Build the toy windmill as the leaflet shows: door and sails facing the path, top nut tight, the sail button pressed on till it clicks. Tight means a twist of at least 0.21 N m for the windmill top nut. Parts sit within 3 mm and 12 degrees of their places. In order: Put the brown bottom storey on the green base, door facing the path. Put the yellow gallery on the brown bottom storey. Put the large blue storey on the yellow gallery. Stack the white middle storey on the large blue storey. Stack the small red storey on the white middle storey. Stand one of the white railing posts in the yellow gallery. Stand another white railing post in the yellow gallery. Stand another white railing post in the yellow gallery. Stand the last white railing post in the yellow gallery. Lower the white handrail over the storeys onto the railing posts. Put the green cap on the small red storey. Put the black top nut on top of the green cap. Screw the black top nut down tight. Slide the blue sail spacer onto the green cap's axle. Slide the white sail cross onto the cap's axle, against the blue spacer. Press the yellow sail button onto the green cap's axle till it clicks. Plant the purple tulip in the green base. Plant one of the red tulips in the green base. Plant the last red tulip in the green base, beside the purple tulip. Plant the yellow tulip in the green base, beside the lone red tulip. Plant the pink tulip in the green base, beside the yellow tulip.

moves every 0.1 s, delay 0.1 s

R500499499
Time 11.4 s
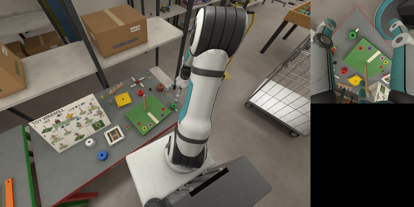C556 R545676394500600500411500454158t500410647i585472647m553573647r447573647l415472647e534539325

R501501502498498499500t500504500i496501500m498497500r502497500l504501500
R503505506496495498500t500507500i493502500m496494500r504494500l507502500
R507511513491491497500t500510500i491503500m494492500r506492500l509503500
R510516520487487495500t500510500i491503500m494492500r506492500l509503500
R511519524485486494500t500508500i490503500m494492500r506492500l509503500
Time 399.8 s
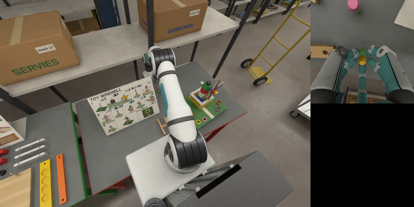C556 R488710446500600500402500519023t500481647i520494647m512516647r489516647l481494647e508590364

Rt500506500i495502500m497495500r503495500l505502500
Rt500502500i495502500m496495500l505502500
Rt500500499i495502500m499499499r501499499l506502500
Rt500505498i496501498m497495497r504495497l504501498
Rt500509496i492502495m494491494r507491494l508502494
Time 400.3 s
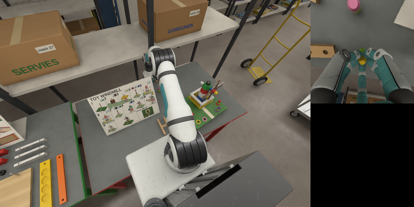C556 R488710446500600500402500519016t500485648i515495648m509513648r490513648l486496648e508589365

Rt500512494i488504492m491488492r509488492l512504491
Ri488504492r509488492
Rm491488492
R500496499
R501490499
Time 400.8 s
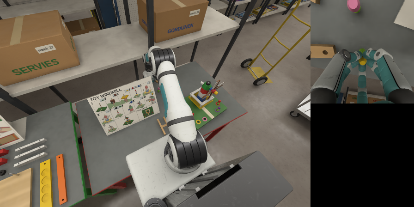C556 R488710446500600499402500519013t500487647i514496646m509512647r491512647l487496646e508590364

R501480498
R502471498
R508467492500501502500
R518467480500503504500
R527473468500505504500
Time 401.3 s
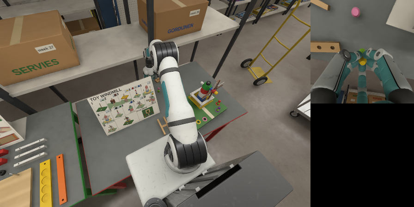C556 R491697444498600500402498521013t500487647i514496646m509512647r491512647l487496646e510580361

R532483459499507503500
R536492454498507503500
R538496452498508503500
R539498451498509503500
R538499450498509502500m492487492l511503494
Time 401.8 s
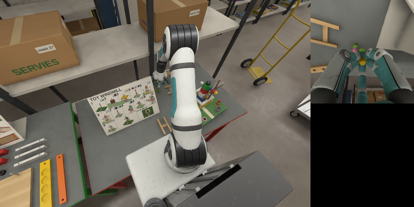C556 R509691420492600499406492534013t500487647i514496646m509512647r491512647l487496646e520559349

R536500450499509502500
R535501448499510501500
R535501447499511501500
R535501446499511501500
R535501446499512501500
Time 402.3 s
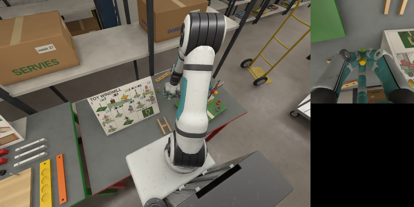C556 R528691393488599500415490551013t500487647i514496646m509512647r491512647l486496646e530546336

R534500446499513500500
R534499447499515500500
R535499447498517500500
R538500450498520500500
R542501455499522500500
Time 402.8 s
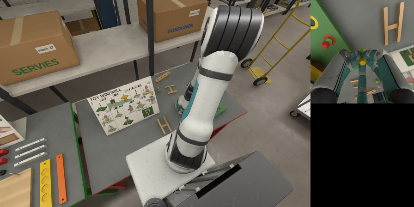C556 R547692364487599502433489573013t500487647i514496646m509512647r491512647l486496646e540538322

R549502464500524500500
R556503477501524499500
R554508490502519497500
R544515500502511495500
R528519506501504495500
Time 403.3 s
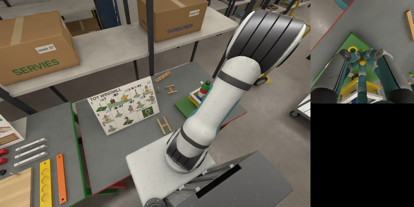C556 R573694350490599510466487593013t500487647i514496646m509512647r491512647l486496646e553538314

R512517509500501497500
R503511507
R500504503
hold
hold
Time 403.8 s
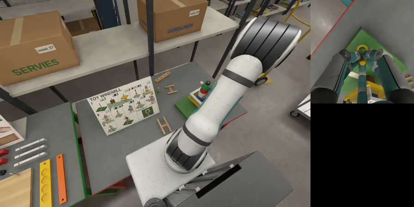C556 R579701353494599510468488594013t500487647i514496646m509512647r491512647l486496646e559543320

Ri489503494m491487491
hold
hold
R499500500
hold
R499500500
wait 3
R500501500
R500503499
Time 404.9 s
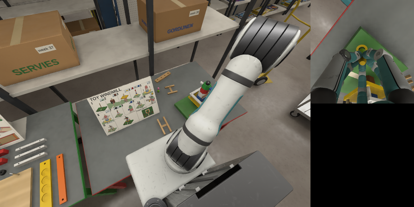C556 R579701353494599510468488594013t500487647i514496646m509512647r491512647l486496646e559543320

R500504499
R499503500
R499502500
hold
R500502499
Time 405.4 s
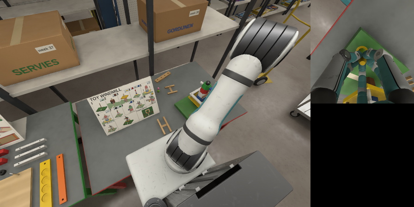C556 R578703353494599510468488594013t500487647i514496646m509512647r491512647l486496646e560544322

R500503500
R500502500
R499502499
R499502499
R499502499
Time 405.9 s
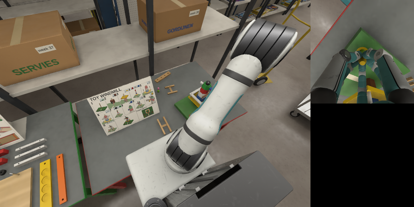C556 R578704353494599510468488594013t500487647i514496646m509512647r491512647l486496646e561545323

hold
R500499500
hold
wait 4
Rt500508496i491502495m493489493r507490493l509503495
Rt500503499i497501499m497496498r503496498l503501499
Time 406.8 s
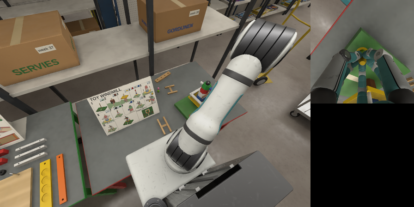C556 R578704353494599510468488594013t500487647i514496646m509512647r491512647l486496646e562545323

Rt500499500i501500500m500501500r500501500l499500500
hold
Rm500500499r500501499
Rt500499499i501500499m500500499r499500499l499500499
Rt500497500i502499500m502502500r498502500l498499500
Rt500493500i506498500m504505500r496505500l494497500
Rt500492499i507497500m504505499l493497500
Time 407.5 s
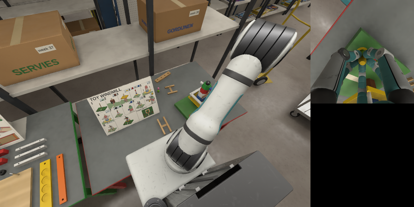C556 R578704353494599510468488594018t500484647i516495646m510514647r490514647l484495646e562545323

Rt500495499i505498500l495498500
Ri502499500
Rr500501499
hold
hold
R500494498501500500500
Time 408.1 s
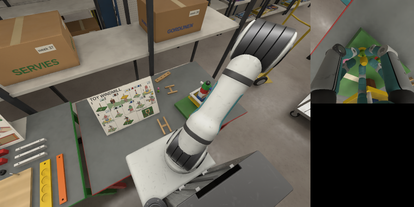C556 R578704353494599510468488594031t500477646i522493646m514519646r487519646l478493646e562545323

R500487496502500500500
R497479493503499501500
R491475491504497501500i501500500r499500500
R471482493500490502500
R451492498495482503500
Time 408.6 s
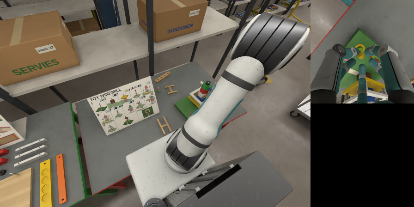C556 R575695351492599515464484592031t500476646i522493646m514519646r486519646l478493646e556539315

R444501511494478501500
R446505524497478499500
R452507536498479499500
R459506545499481499500
R464506551500485499500
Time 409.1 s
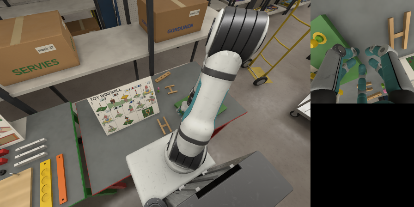C556 R548697362490599503431491572031t500476646i523493646m514519646r486519646l478493647e543539323

R466505553501487500500
R467505555501489500500
R467505556501491499500
R468504557501493499500
R468502556501494499500
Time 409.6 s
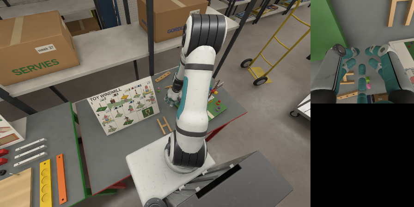C556 R529700391492600501417493556031t500476646i523493646m514519646r486519646l478493646e532548338

R469502555501495498500
R469501554501497498500
R470499553501498497500
R472495550501499497500
R477490538501501497500
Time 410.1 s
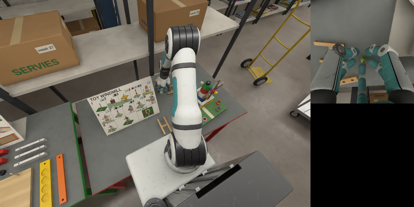C556 R513700421497600501413497550031t500476646i523493646m514519646r486519646l478493647e522561351

R485487524500503497500
R493497511
R498509503
R501510499
hold
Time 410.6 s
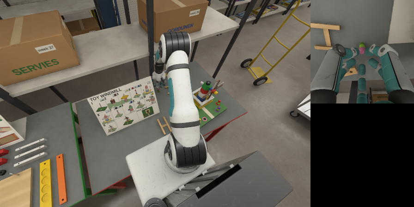C556 R507700430500600500415500552031t500476646i523493646m514519646r486519646l478493647e517568356

hold
hold
hold
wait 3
R501507498
R500515498
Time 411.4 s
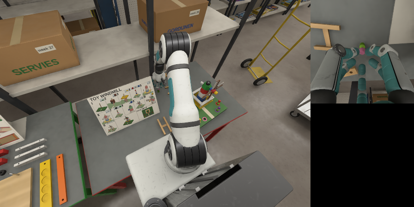C556 R507701430500600501415500552031t500477646i523493646m514519646r486519646l478493646e517568356

R500518499
R500516499
R501513498
R501509498
R501504499
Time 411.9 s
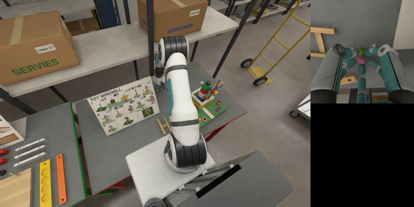C556 R507709430500600500415500552031t500476646i523493646m514519646r486519646l478493647e517573359

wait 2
Rt500501500i499500500m499499500r501499500l501501500
Rt500505500i496501500m497496500r503497500l505502500
hold
Rt500505500i496501500m497496500r503497500l505501500
Rt500505500i496502500m497496500r503496500l505501500
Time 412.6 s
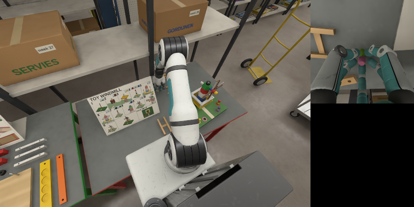C556 R507710430500600500415500552025t500480646i520493646m512516647r488517646l481494647e517574359

Rt500505500i496502500m497496500l505501500
Rt500505500i496502500m497496500r503496500l505502500
Rt500501500i495501500m500499500r503496500l501501500
R500500499t500499500i495501500m500500499r500500499
Rt500502499i499500500m498498499r501498499l503501499
